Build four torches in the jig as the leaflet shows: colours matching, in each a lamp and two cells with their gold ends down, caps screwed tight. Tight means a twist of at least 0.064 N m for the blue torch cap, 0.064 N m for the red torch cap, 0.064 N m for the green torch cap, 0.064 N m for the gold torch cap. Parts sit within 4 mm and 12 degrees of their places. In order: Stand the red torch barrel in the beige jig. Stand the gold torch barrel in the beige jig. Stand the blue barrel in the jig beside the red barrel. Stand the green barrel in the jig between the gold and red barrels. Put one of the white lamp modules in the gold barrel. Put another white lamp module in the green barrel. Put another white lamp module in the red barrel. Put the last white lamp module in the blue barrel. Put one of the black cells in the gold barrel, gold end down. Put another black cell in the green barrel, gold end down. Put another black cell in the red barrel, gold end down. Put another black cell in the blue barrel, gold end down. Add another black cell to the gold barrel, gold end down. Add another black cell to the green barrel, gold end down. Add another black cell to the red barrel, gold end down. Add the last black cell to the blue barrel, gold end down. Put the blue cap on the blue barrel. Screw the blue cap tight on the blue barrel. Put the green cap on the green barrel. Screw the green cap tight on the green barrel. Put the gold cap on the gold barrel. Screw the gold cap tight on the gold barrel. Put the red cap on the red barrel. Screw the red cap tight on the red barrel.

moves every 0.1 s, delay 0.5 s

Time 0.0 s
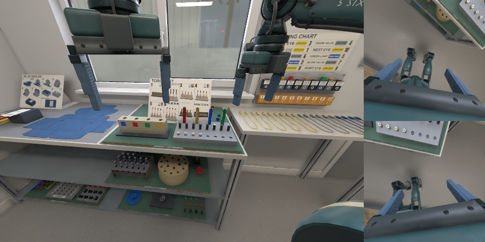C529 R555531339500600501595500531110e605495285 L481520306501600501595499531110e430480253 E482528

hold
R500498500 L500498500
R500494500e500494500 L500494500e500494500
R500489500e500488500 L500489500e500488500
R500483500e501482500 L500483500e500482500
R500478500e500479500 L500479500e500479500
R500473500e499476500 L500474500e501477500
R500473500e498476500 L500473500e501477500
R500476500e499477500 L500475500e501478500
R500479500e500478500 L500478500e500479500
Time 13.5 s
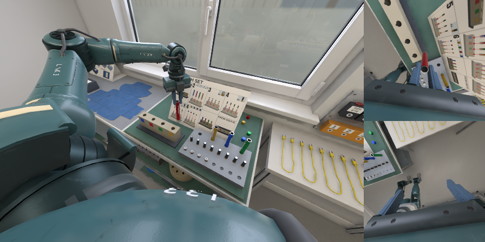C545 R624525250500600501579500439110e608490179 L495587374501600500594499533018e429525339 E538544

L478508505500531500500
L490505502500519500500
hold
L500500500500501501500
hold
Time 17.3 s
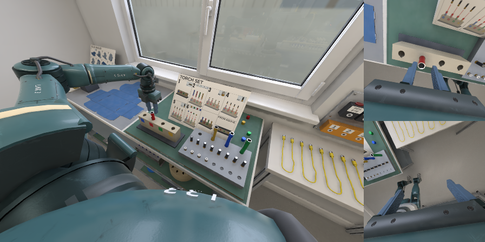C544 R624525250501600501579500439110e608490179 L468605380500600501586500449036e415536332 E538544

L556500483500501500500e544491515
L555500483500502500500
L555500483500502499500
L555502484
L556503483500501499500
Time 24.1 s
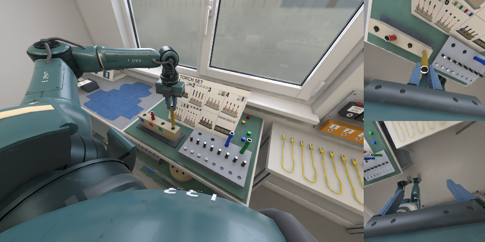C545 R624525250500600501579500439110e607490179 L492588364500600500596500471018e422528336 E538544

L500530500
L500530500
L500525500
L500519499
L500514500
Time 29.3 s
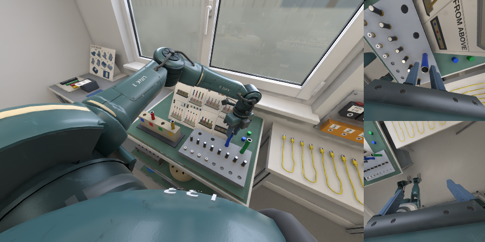C545 R624525250500600501579500439110e607489179 L563614346500600500592500539024e493534341 E538544

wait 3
L500489500e500489499
L499477501e496484500
L489466504500502500500
L477463509500505500500
L465465514500507501500
L458470516500507500500
L454475518500508500500
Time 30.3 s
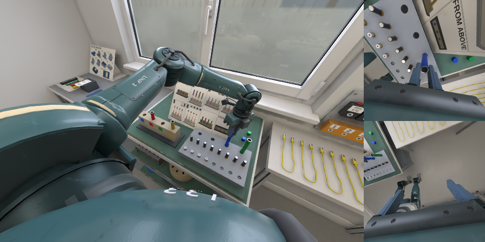C545 R624525250500600501579500439110e607489179 L563613346500600500592500539018e492533341 E538544

L453476519500508500500
L452478519499508501500e454489500
L452479519499508501500e455492498
L452481519500508501500e454497496
L451482519500508501500e455500494
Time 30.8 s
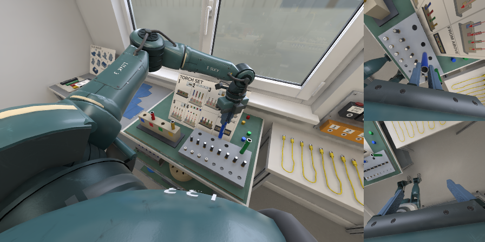C545 R624525250500600501579500439110e607490179 L548594352501600500596499530018e472522345 E538544

L450483520500508501500e457502492
L451483520500508500500e457504490
L451485519500508500500e461505489
L451486520500508500500
L450488520500507501500
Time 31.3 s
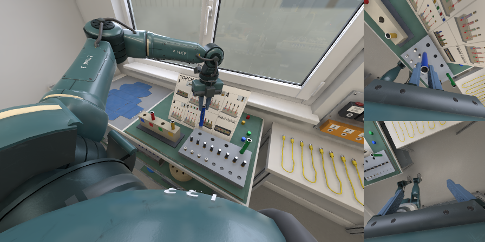C545 R624525250500600501579500439110e607490179 L525584360500600500599500516018e452519344 E538544

L449489521500507501500
L450491520500508500500
L450493520500508500500
L449496521500508500500
L449500521500508501500
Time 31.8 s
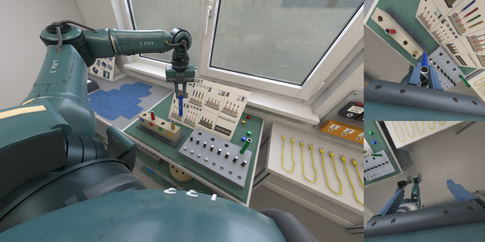C545 R624525250500600501579500439110e607490179 L499576370501600500600499502018e431522339 E538544

L450507520500508501500
L451514519500508501500
L458525517500508500500
L467533513500508500500
L481532507500508500500
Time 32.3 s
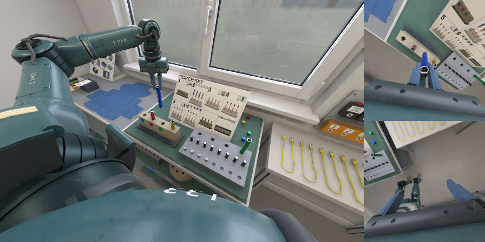C545 R624525250500600501579500439110e607490179 L472572381501600500599499488018e416528332 E538544

L492524503501507500500
L499512501501505500500
L500504500
L500500500
hold
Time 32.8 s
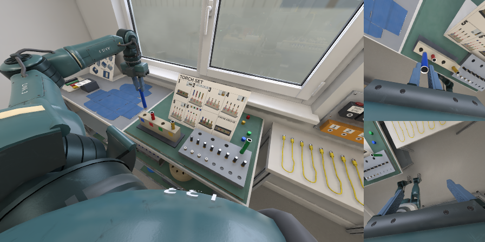C545 R624525250500600501579500439110e608490179 L448583390500600499596500472018e409535326 E538544

L500501500
L499505500500498501500
L498510499500497501500
L499512499
L500513500500499500500
L500518500
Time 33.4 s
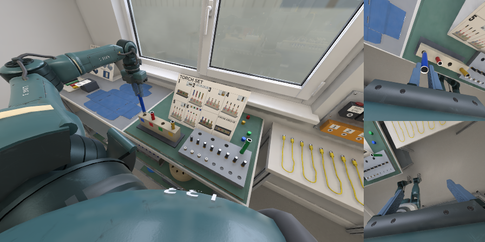C545 R624525250500600501579500439110e607490179 L447588391500600500594500467018e408536326 E538544

L500525500
L500530499
L500531500
L500526500
L500519500
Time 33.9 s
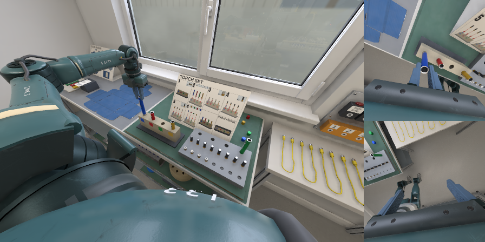C545 R624525250500600501579500439110e607490179 L447593391499600500595501469018e408537326 E538544

L500514499500500500500
L500511499
L500507500
hold
hold
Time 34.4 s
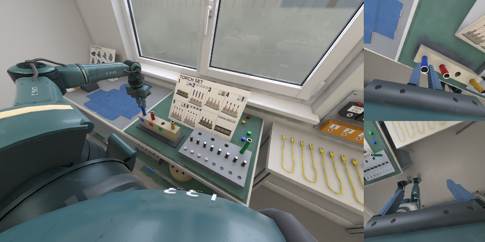C545 R624525250500600501579500439110e607490179 L446609391499600500595501470018e409538327 E538544

hold
L500499500500500500518
hold
L500500500
hold
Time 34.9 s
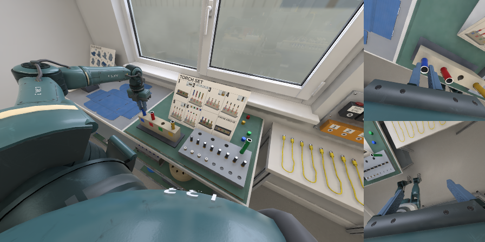C545 R624525250500600501579500439110e607490179 L447612391499600500595501470018e410539328 E538544

hold
hold
hold
hold
L500489500
L504479498500501500500
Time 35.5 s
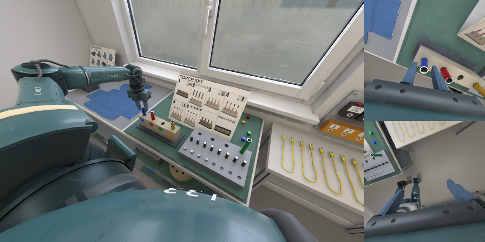C545 R624525250500600501579500439110e607490179 L447612391499600500595501470036e410539328 E538544

L521477491500504500500
L539483484500508500500e508492505
L549488480500510500500
L551492479499510500500
L551496477499510500500
L552497478500510500500
L552498478500510500500
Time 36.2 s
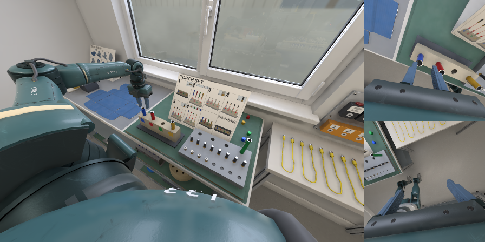C544 R624525250501600501579500439110e608490179 L455604387499600500593501464036e410537328 E538544

L552498478499510499500e529488516
L551499478499510499500e532489516
L551498479500510499500e534491515
L552500478500510499500e539494515
L552500478500510500500e541493513
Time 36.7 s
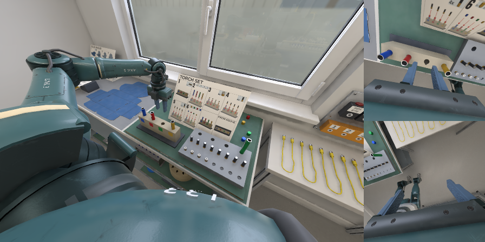C545 R624525250501600501579500439110e608490179 L482601376498600500585502448036e421534335 E538544

L552500478500510500500
L552500478500510499500
L551502478500510499500
L551501479500510499500
L552502479500510500500e550500501
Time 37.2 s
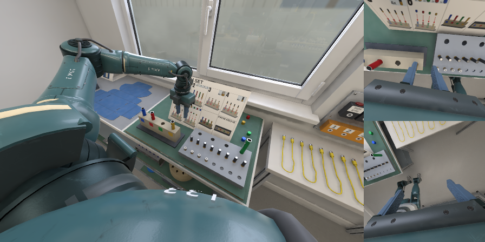C545 R624525250501600501579500439110e607490179 L506601366499600500576501435036e435529342 E538544

L552502479500510500500e551498497
L552503478500510499500
L552503479500510499500
L552503478500511499500
L551504479500510500500
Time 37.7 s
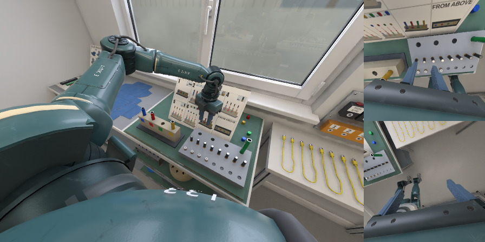C545 R624525250501600501579500439110e607490179 L536601353499600500561501421036e464528346 E538544

L551506479500510499500
L548507480500510499500
L537508485500510499500
L524507491501509499500
L511505496501506499500
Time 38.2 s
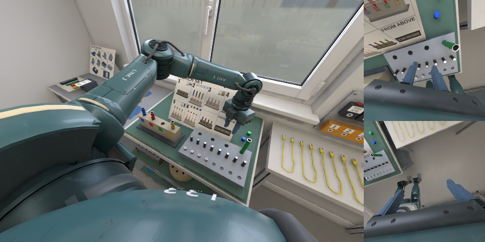C545 R624525250501600501579500439110e607490179 L564603342499600500545500411036e491531341 E538544

hold
hold
L499500501500500500500
hold
L500501501
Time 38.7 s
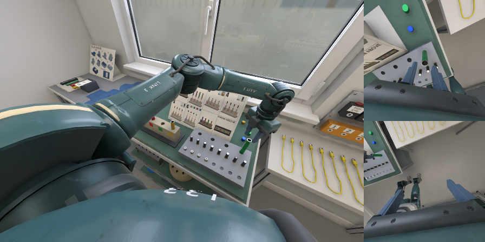C545 R624525250501600501579500439110e607490179 L580607335500600500531500405036e507536333 E538544

L500507501
L499514501
L499518501
L499516500
L500510500
L500503500
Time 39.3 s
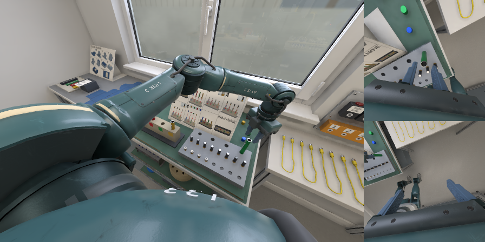C545 R624525250500600501579500439110e607490179 L580607335500600500530500405036e507537333 E538544

hold
L500500500500500500476
hold
L500500500
hold
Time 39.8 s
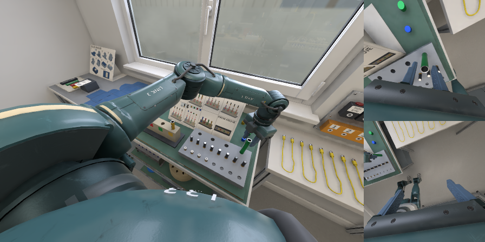C545 R624525250500600501579500439110e607490179 L580614336500600500530500405036e507540333 E538544

hold
hold
L500500500500500500492
hold
hold
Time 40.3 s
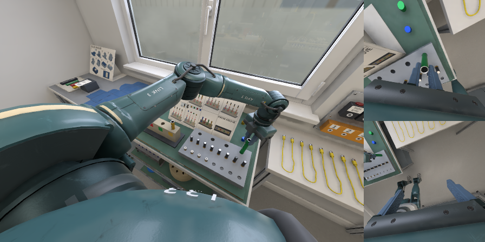C545 R624525250500600501579500439110e607490179 L580614336500600500530500405019e507540333 E538544

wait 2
L500489500
L498478501500499500500e497484502
L489468505500496500500
L477465508500493500500
L465466513500490501500
L458471515500489501500
L454474517500488501500
L454476517499488500500
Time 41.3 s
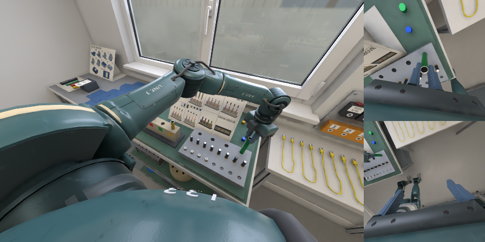C545 R624525250500600501579500439110e607490179 L579608336501600500531500405018e505535334 E538544

L453477517499488500500
L452479517500488501500e453486507
L452479517500488501500e453488504
L452480517500488501500e453490501
L452482518500488500500e453494499
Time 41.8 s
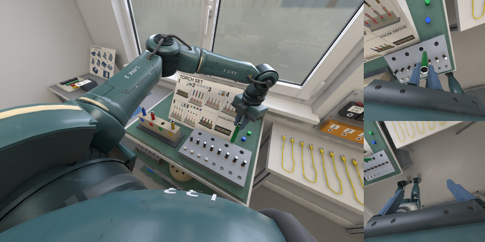C545 R624525250500600501579500439110e607490179 L560592343500600501548500412018e483524343 E538544

L452483518500488500500e454498497
L451484518499488501500e455499494
L451485518500488501500
L451488518500488501500
L450490518500489500500
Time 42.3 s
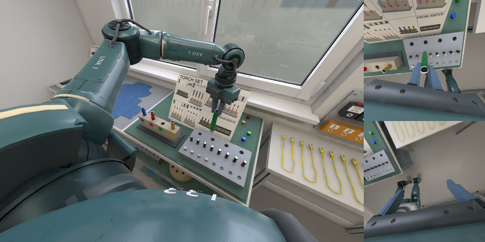C545 R624525250500600501579500439110e607490179 L537582351500600500564500423018e463520345 E538544

L450494518500489500500
L450497518500488500500
L450504518500488501500
L452511518500488501500
L460524515500488501500e476513487
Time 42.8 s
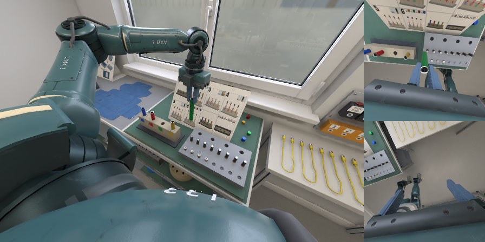C545 R624525250500600501579500439110e607490179 L512574360500600500579500439018e439520341 E538544

L469533511500488500500
L483531506500488500500
L493524502500489500500
L499512501501493500500
L500504500
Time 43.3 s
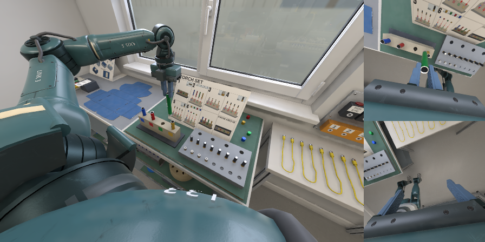C545 R624525250500600501579500439110e607490179 L485575369500600500590500457018e419528334 E538544

L500500500500500500500
hold
L500500500
L500504498499499501500
L500509497498498502500
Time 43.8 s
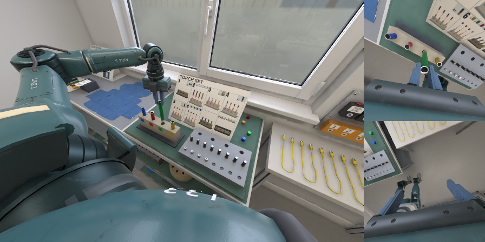C545 R624525250500600501579500439110e607490179 L477588373500600500597500476018e414532331 E538544

L500512498
L500513499
L500518500
L500526500
L500530500
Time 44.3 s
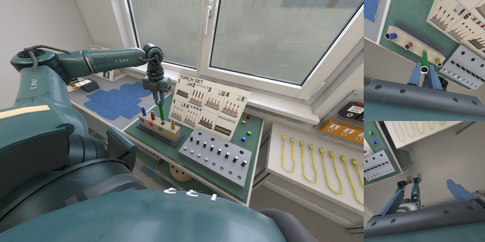C545 R624525250500600501579500439110e607490179 L477589372499600499597501476018e415532331 E538544

L500529499
L500523499
L499518499
L500513499
L500511499
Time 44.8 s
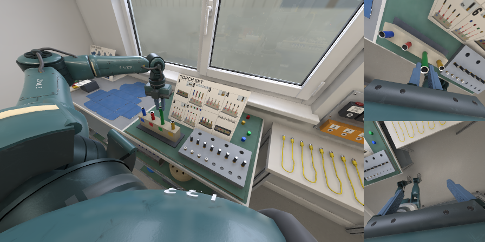C545 R624525250500600501579500439110e607490179 L477599372498600498597501477018e416534332 E538544

L500507499
hold
hold
L500500499499500500518
hold
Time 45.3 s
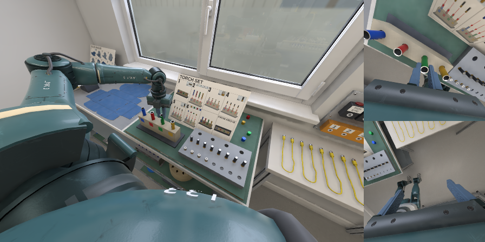C545 R624525250500600501579500439110e607490179 L477610372498600499597501477018e416536333 E538544

hold
hold
hold
hold
L500489501
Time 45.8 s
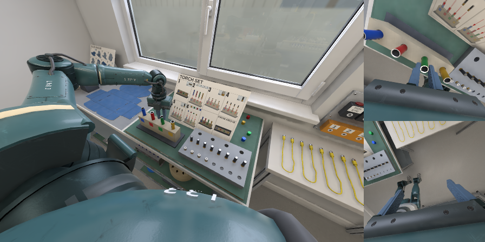C545 R624525250500600501579500439110e607490179 L477611372498600498597501477029e417536333 E538544

L501480498501500500492
L505479483
L509485466500501500500
L514498456e493499495
L519511455500501499500e502499501
L525520459500501499500e513498509
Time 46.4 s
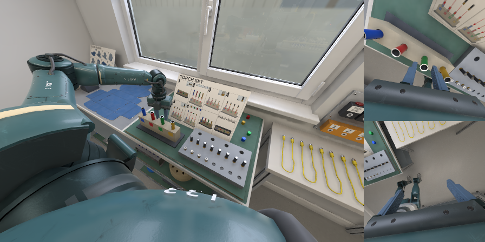C545 R624525250500600501579500439110e607490179 L477610372498600498597501477036e417536333 E538544

L530524464500502500500e523496516
L535527471
L538529478500501499500
L539531484500501499500
L536531488500501499500
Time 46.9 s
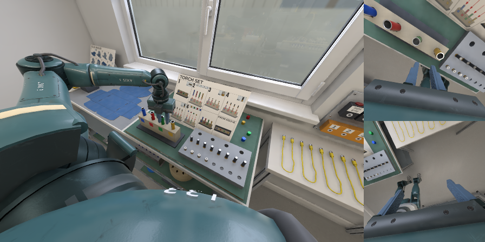C544 R624525250500600501579500439110e608490179 L483606356499600499597501476028e414535331 E538544

L526527493500502499500
L514520497
L505511500
hold
L500500500
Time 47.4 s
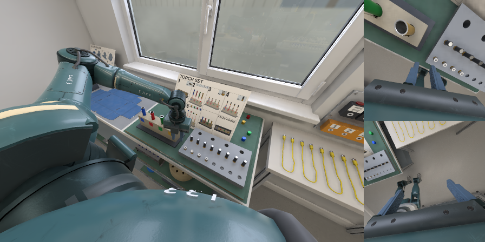C545 R624525250501600501579500439110e607489179 L503621341499600500596501473028e437535343 E538544

hold
L500501500
L500506501
L500511502
L500513501
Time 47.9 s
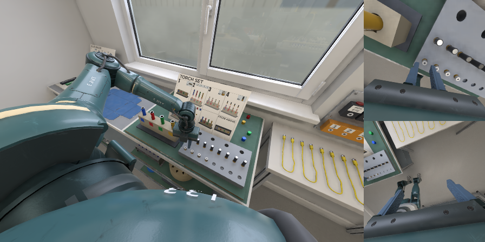C545 R624525250500600501579500439110e607489179 L508628340500600500596500472028e442538345 E538544

L500512500
L500507500
hold
hold
L500500500500500500481
hold
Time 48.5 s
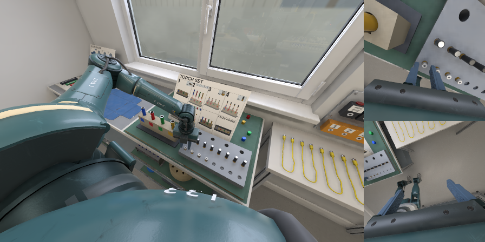C545 R624525250500600501579500439110e607489179 L508633340500600500596500472028e444540345 E538544

hold
hold
hold
hold
L500500500500500500496
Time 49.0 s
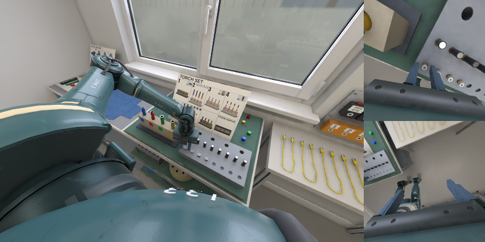C545 R624525250500600501579500439110e607489179 L508634340500600500596500472019e444540345 E538544

hold
L500500500500500500504
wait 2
L500490500
L500479501e493489499
Re500498499 L497466505e487482496
L493458509500500500500
L489455516
L486455521
L481460527
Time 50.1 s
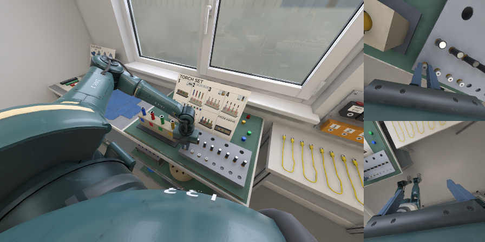C545 R624525250500600501579500439110e607489179 L508633340500600500596500472013e444540345 E538544

L479464531
L477472533
L476481533
L481495526
L490506515
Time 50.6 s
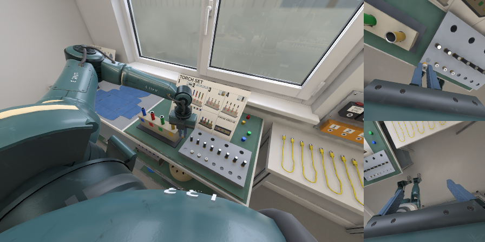C545 R624525250500600501579500439110e607489179 L503610348500600500596500472013e430532340 E538544

L496508506
hold
hold
hold
L500504501e503496501
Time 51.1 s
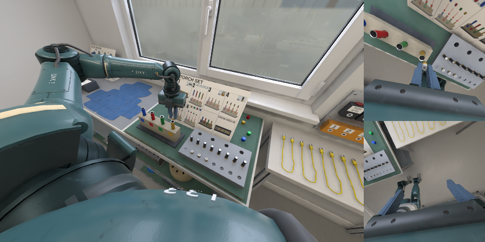C545 R624525250500600501579500439110e607489179 L493600362500600499596499472013e423532337 E538544

L501509501e502498501
L501511500
L500510500
L500509500
L500508500
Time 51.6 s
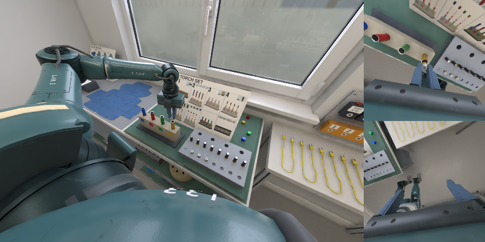C545 R624525250500600501579500439110e607489179 L491602363500600500596500472013e423532337 E538544

L500505500
hold
hold
L500500500500500500515
hold
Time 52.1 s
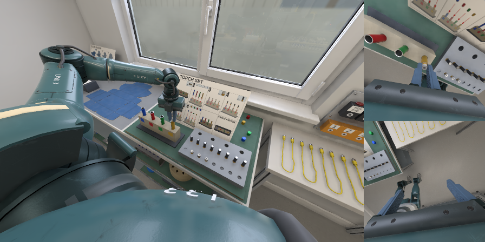C545 R624525250500600501579500439110e607489179 L492607363500600500596500472013e424532337 E538544

hold
hold
hold
hold
hold
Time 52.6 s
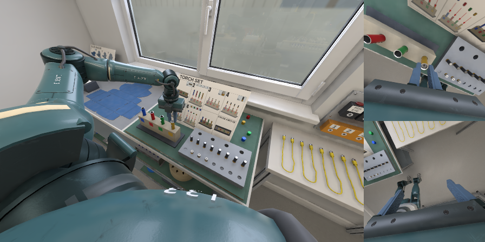C545 R624525250500600501579500439110e607489179 L492608364500600500596500472022e424533337 E538544

L500499499
L503493496
L507488491
L517493481
L526504471
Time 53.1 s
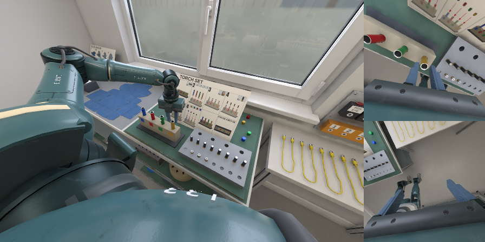C545 R624525250500600501579500439110e607489179 L492608364500600500596500472028e424533337 E538544

L530515466
L530522465e531500513
L528527467e532501512
L526531469e534505511
L523533472
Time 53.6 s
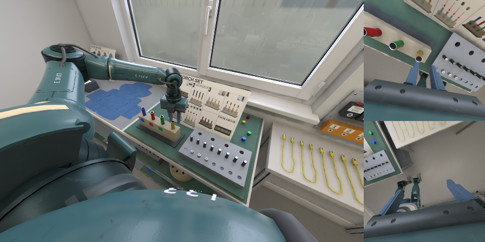C544 R624525250501600501579500439110e607489179 L497605358500600500596500472028e425532338 E538544

L521532476
L514528484
L507521492
L502511497
hold
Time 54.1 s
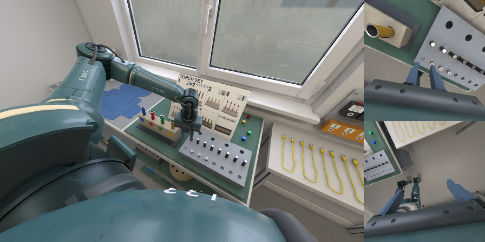C545 R624524250500600501579500439110e607489179 L513619340500600500596500472028e445533345 E538544

hold
hold
L500505501
L500511501
L500513500
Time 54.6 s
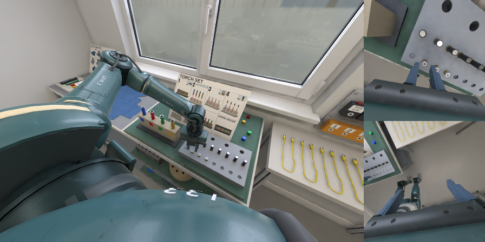C545 R624524250500600501579500439110e607489179 L517628335500600500596500472028e452537347 E538544

L500511500
hold
L500502500
hold
L500500500500500500481
hold
